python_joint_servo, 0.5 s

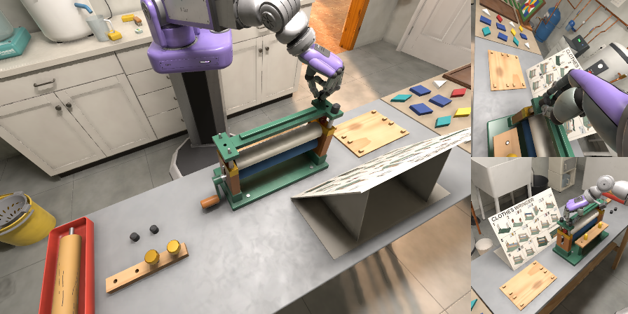R joints -39 97 58 22 -61 -34, 500 459 250, 3 7 -100, 37 93 8, 7, tips 14 36 121, 24 63 123, 5 54 122, -8 29 64, -17 31 57. Torso joints 654. Base. Camera 991 240 586, -65 -4 -76, 2 100 -7
arm.servo_j([-0.677, 1.697, 0.058, 0.379, -1.070, -0.594])
arm.gripper.move(0.007)
arm.move_thumb(0.014, 0.036, 0.121)
arm.move_index(0.024, 0.063, 0.123)
arm.move_middle(0.005, 0.054, 0.122)
arm.move_ring(-0.008, 0.029, 0.064)
arm.move_little(-0.017, 0.031, 0.057)
torso.move(0.654)
base.move(0.000, 0.000, 0.000)

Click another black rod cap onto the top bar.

arm.servo_j([-0.678, 1.681, 0.056, 0.382, -1.053, -0.599])
arm.gripper.move(0.000)
arm.move_thumb(0.018, 0.052, 0.115)
arm.move_index(0.021, 0.048, 0.119)
arm.move_middle(0.006, 0.051, 0.123)
arm.move_ring(-0.008, 0.029, 0.063)
arm.move_little(-0.017, 0.031, 0.058)
